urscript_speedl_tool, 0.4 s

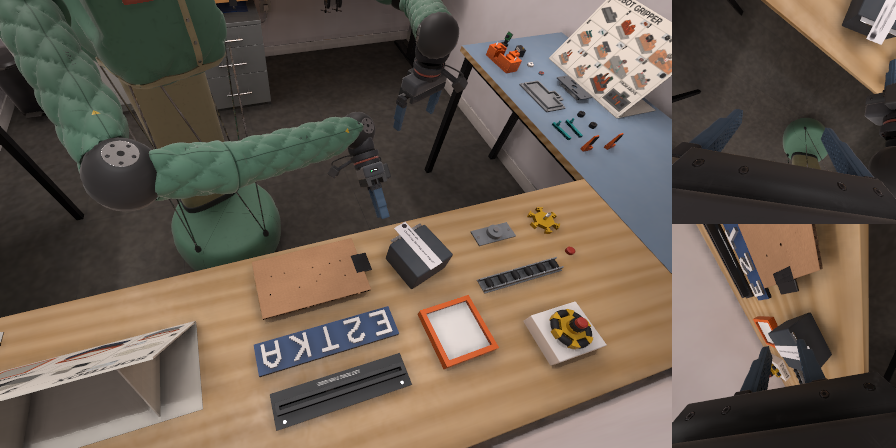R 142 691 509, 33 62 -72, -7 77 63, 35. L 229 582 744, 0 100 0, -79 0 -61, 110. Camera 823, 3 83 56, 100 -4 0

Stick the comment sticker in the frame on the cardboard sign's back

speedl(in_tool([-0.081, 0.044, -0.014, 0.36, -0.27, -0.54]), a=5) # right
rq_move(173) # right
speedl(in_tool([0.000, 0.000, 0.000, 0.00, 0.00, 0.00]), a=5) # left
rq_move(0) # left
